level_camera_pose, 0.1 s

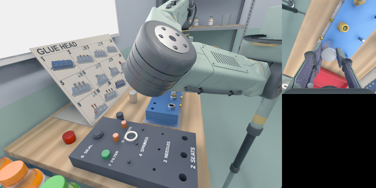R 146 210 547, 0 100 0, -98 0 -21, 32. Base. Camera 277, -3 48 88, 100 6 0
R536553387500600500402500479032 B500500500

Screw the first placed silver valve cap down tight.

R536553387500600500402500479047
